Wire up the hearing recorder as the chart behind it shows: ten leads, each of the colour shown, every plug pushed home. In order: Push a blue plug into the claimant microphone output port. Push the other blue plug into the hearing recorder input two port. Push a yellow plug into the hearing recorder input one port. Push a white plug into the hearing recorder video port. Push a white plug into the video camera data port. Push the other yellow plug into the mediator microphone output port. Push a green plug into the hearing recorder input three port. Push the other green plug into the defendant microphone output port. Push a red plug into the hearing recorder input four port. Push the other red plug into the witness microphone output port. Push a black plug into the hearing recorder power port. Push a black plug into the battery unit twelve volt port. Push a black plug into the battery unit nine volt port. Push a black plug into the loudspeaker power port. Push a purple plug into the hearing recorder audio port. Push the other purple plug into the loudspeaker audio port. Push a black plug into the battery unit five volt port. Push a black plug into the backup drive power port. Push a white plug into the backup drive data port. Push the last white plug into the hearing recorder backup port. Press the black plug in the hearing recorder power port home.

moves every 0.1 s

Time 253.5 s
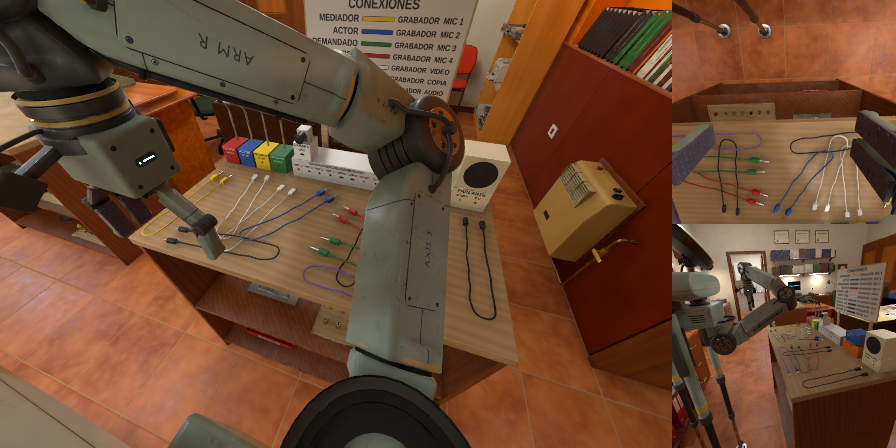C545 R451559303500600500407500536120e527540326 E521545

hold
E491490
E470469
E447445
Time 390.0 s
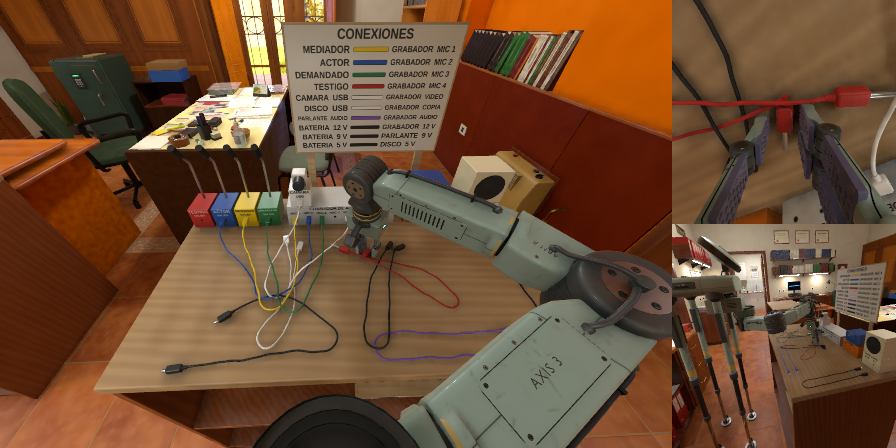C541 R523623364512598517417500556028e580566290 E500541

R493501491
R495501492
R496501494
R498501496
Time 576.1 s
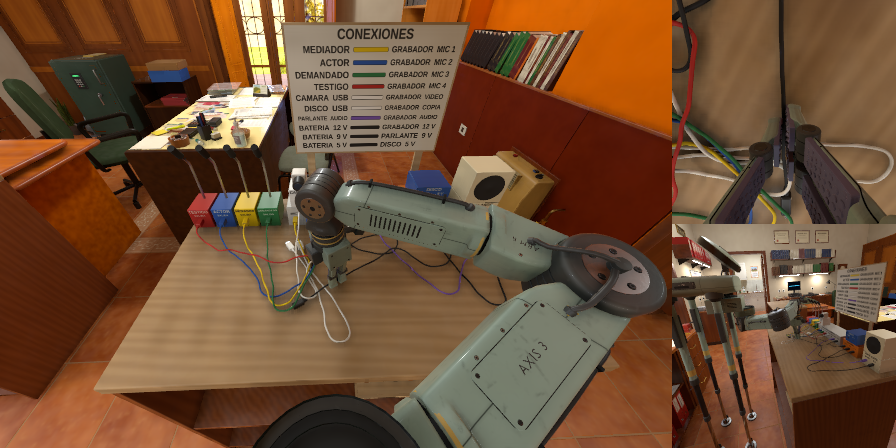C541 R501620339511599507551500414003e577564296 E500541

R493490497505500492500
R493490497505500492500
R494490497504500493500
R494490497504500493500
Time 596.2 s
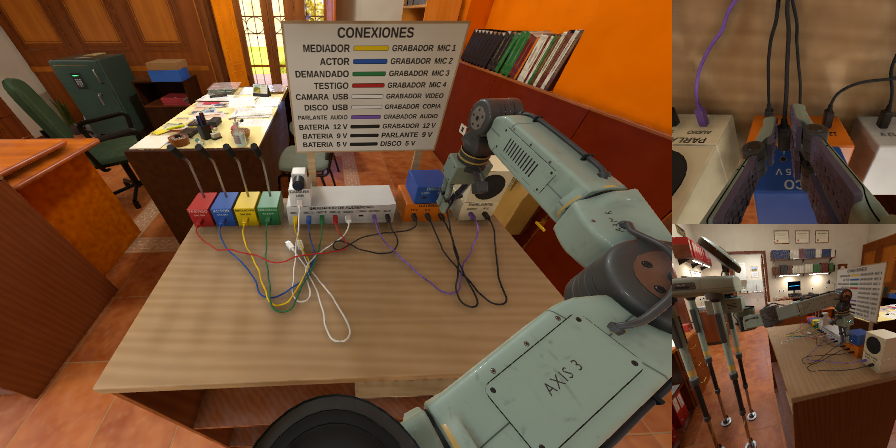C541 R578601387498598519400499495012e580557287 E500541

hold
hold
hold
R500499502
R500499503499500499500
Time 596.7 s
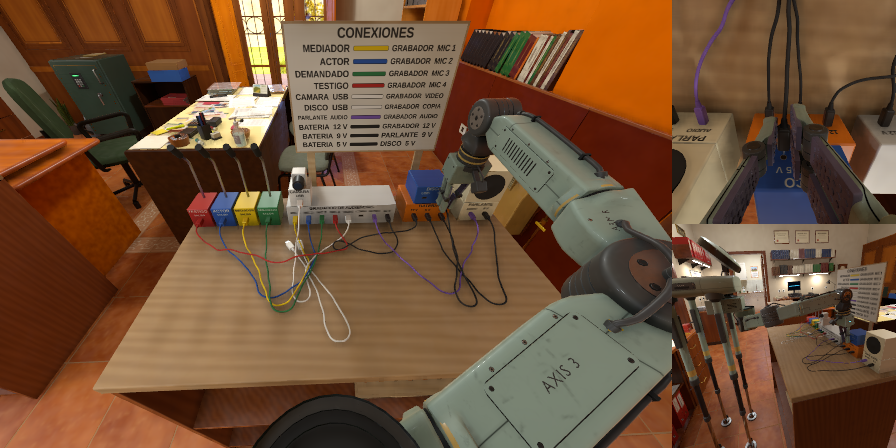C541 R578601388499598519400500495012e580558288 E500541

R500499503
hold
R500500502
R500500502
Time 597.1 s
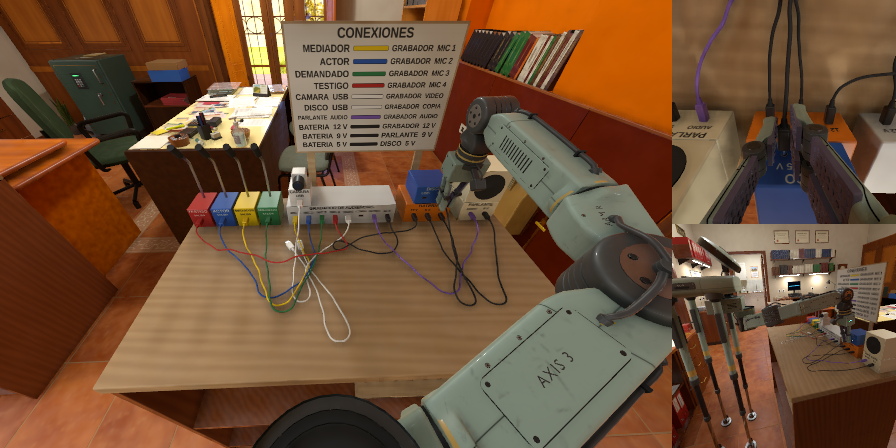C541 R578601389499598518400500495012e579557289 E500541

R499500502
R500500502
hold
hold
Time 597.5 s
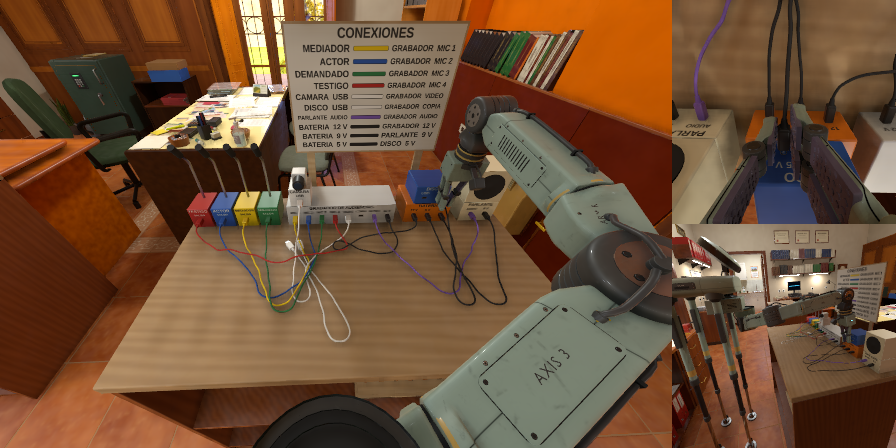C541 R578601390499598518400500494012e578557290 E500541

hold
R500500502
hold
R500500504
R500500505
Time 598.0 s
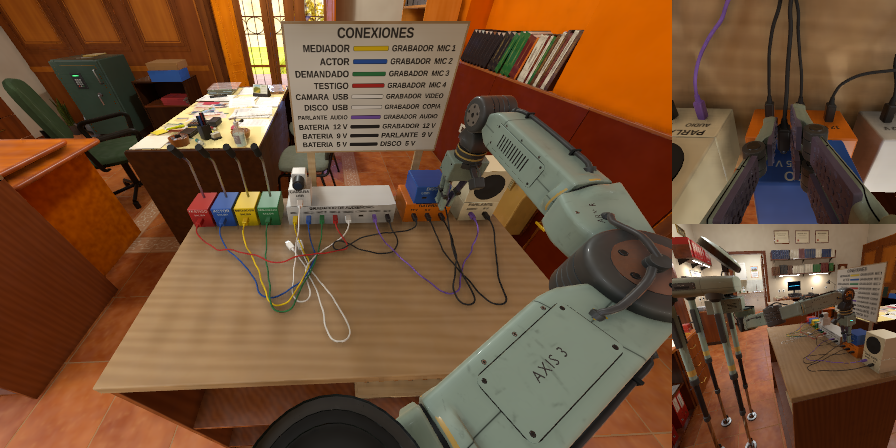C541 R578601390499598517400500494012e578558291 E500541

R500500506
R500500507
R500500508
R500500508
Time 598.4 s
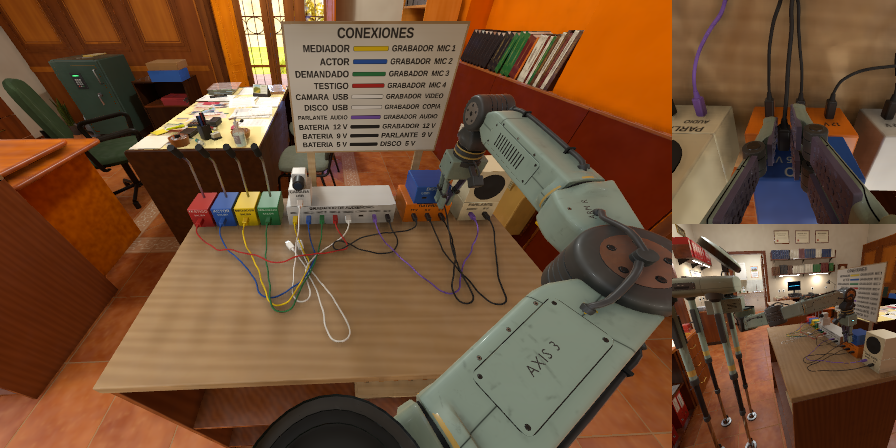C541 R578601392499599517400500494012e577558293 E500541

R500500506
hold
R500500506
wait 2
R500500505
R500500504
R500500503
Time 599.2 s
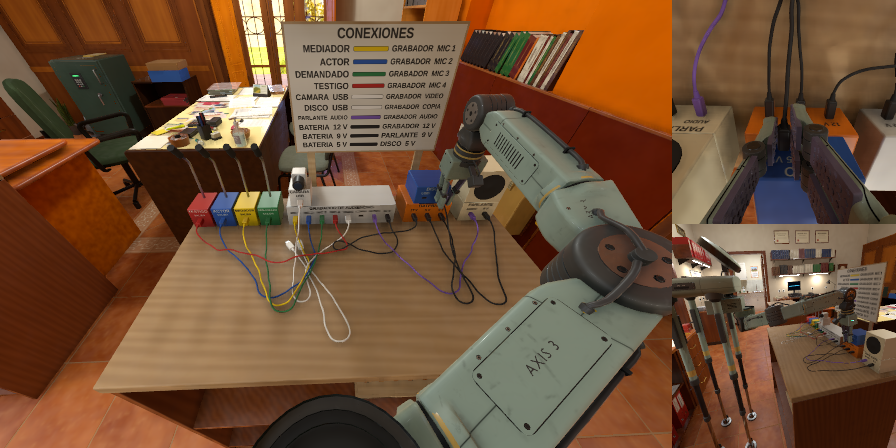C541 R578601392499599517400500494012e577558293 E500541

R500500501
R500500500
R500500499
hold
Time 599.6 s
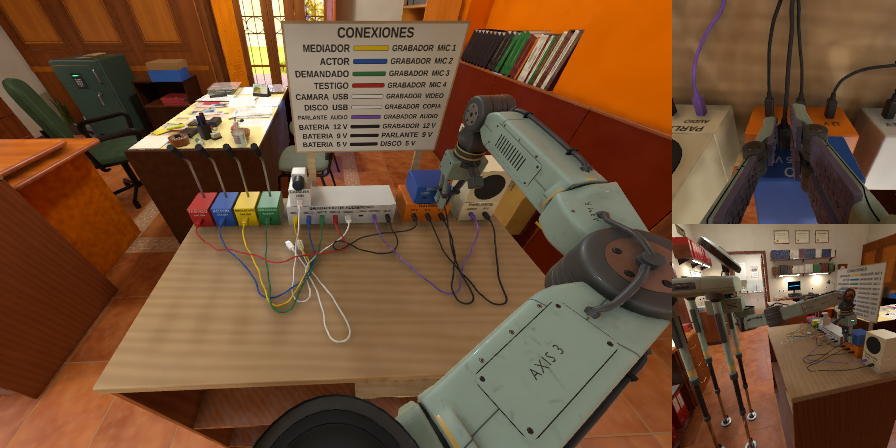C541 R578601391499598518400500495012e578558292 E500541

hold
R500500500500500500514
R500500499500500500510
hold
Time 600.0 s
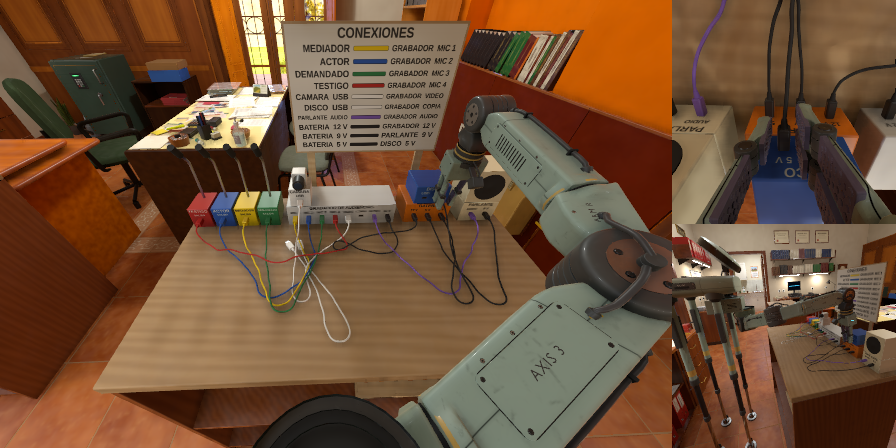C541 R578601391499598518400500495022e578558291 E500541

R500500500
hold
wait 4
R500497498
R500494495
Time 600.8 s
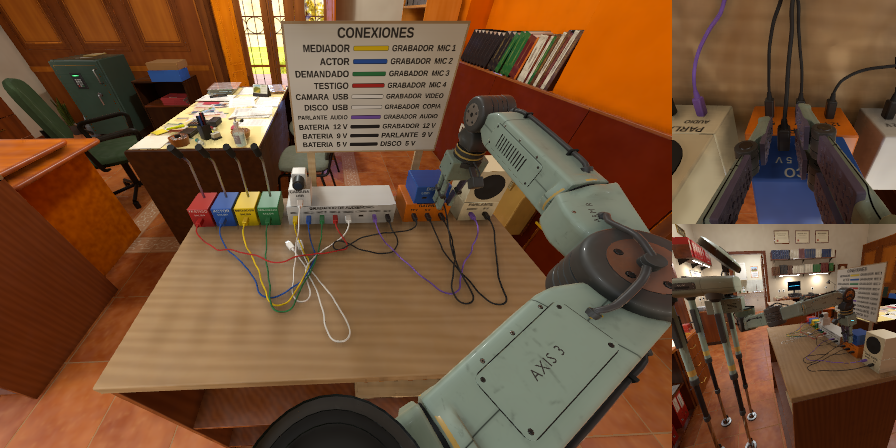C541 R578601391499598518400500495022e578558291 E500541

R500490491
R499487487e503490488
R493487482499499500500
R484490478499497500500
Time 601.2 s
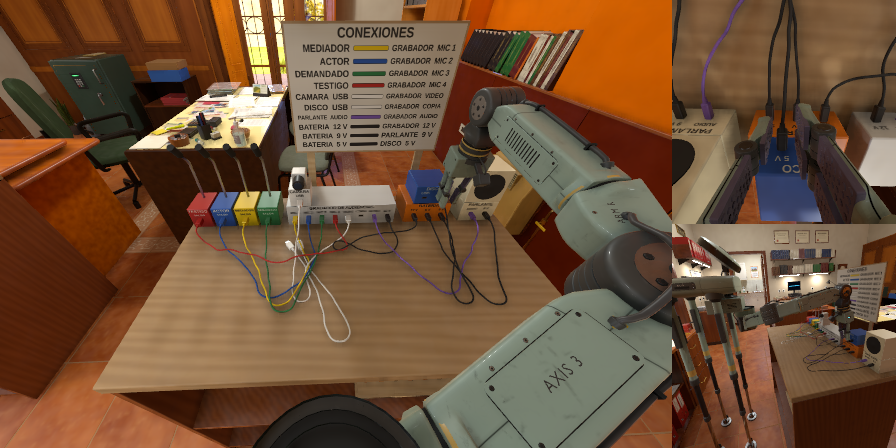C541 R577596386500598518400501494022e579554286 E500541

R477498476498496500500
R472504477498495500500e506496483
R469508478497494500500
R469508479497494500500
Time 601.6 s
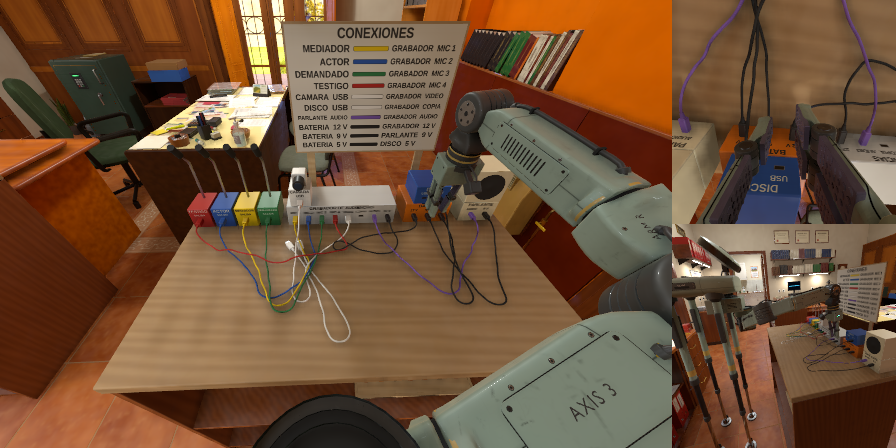C541 R566597376499599516401502487022e582553279 E500541

R469509479498494500500
R468508479498494500500e503498490
R469508478497494500500
R470507479497494500500
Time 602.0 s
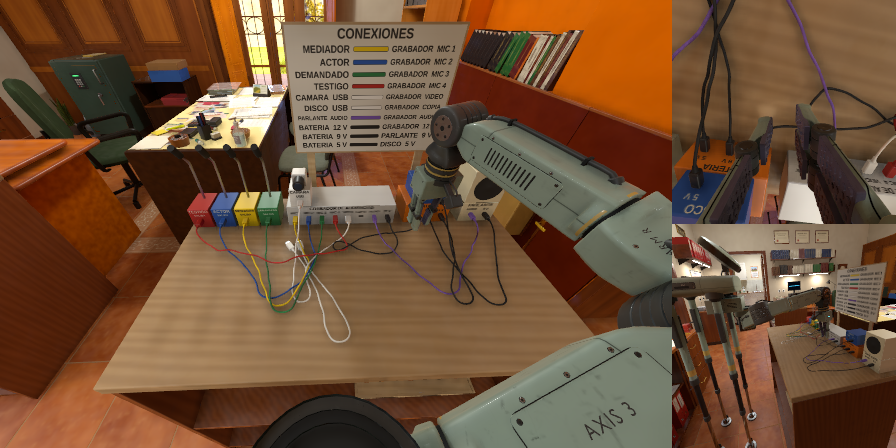C541 R553600367499599513402502479022e583553275 E500541

R468508479497494500500
R468507479498495500500e500497496
R468507479498495500500
R469506479497494500500
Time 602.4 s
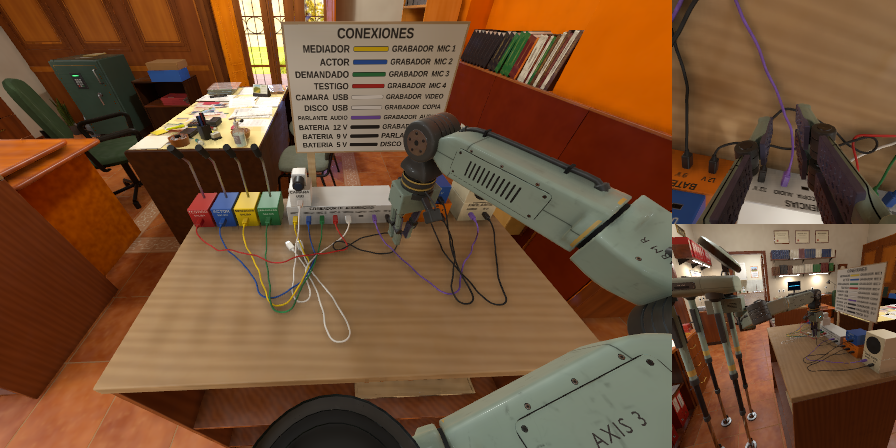C541 R540603358499599510404502471022e584552273 E500541

R469507479497494500500e499498501
R470507479498494500500
R470507479498494500500
R469507479497494500500e497497505
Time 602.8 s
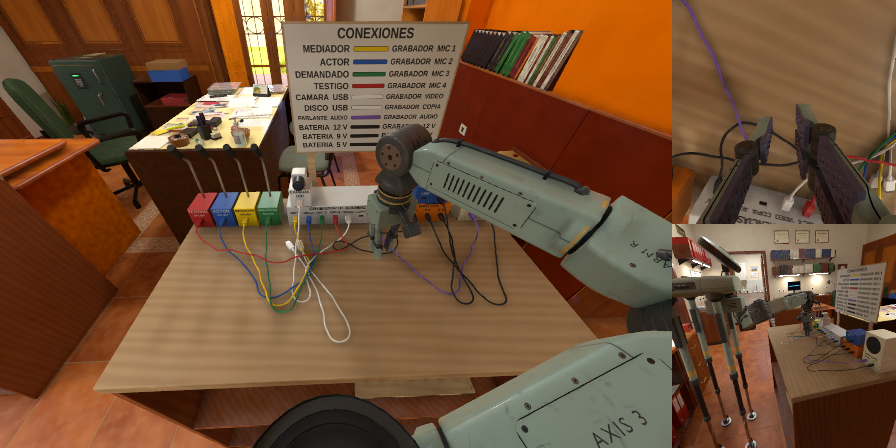C541 R527606350499600507407502463022e583551274 E500541

R468507479497494500500
R468507479498494500500e498506512
R469507478498494500500e501515516
R470509477498495500500
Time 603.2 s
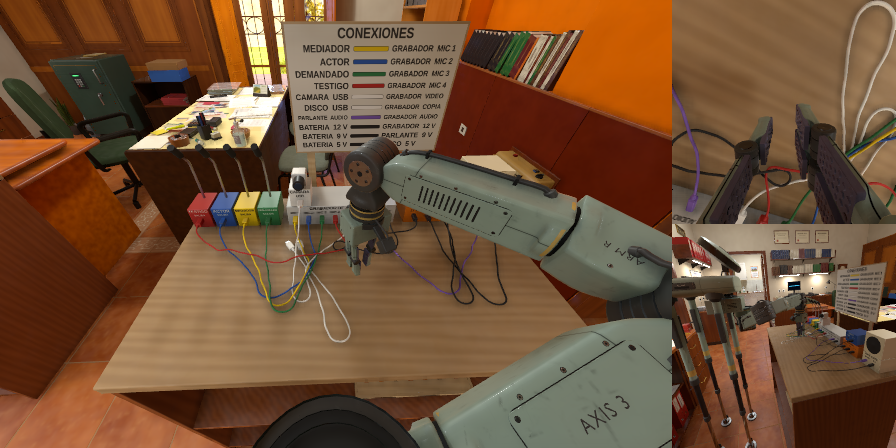C541 R514609341499600504411501455022e582553279 E500541

R471509479498495500500
R473507481498495500500
R477505484498495500500
R482504488498497500500
